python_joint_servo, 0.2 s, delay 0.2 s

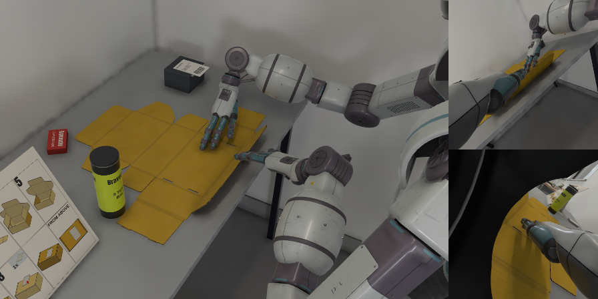R joints 58 27 -20 75 73 -93 -76, 744 -230 784, 1 5 -100, -4 100 5, 35, tips 72 128 92, 37 177 119, 6 189 126. L joints 49 38 -66 143 -3 -89 60, 465 7 866, 20 -5 -98, -95 25 -21, 33, tips 73 -128 92, 37 -174 124, 7 -189 126. Torso joints 472. Base. Camera 172 929 1810, 33 -68 -65, -88 -47 4
right.servo_j([1.019, 0.469, -0.349, 1.312, 1.275, -1.632, -1.334])
right.gripper.move(0.035)
right.move_thumb(0.072, 0.128, 0.092)
right.move_index(0.037, 0.177, 0.119)
right.move_middle(0.006, 0.189, 0.126)
left.servo_j([0.860, 0.670, -1.144, 2.488, -0.047, -1.550, 1.049])
left.gripper.move(0.033)
left.move_thumb(0.073, -0.128, 0.092)
left.move_index(0.037, -0.174, 0.124)
left.move_middle(0.007, -0.189, 0.126)
torso.move(0.472)
base.move(0.000, 0.000, 0.000)

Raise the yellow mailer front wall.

right.servo_j([1.027, 0.472, -0.380, 1.313, 1.231, -1.636, -1.316])
right.gripper.move(0.020)
right.move_index(0.038, 0.177, 0.120)
right.move_middle(0.008, 0.170, 0.144)
left.servo_j([0.891, 0.639, -1.113, 2.508, 0.025, -1.623, 1.025])
left.gripper.move(0.034)
left.move_index(0.038, -0.177, 0.119)
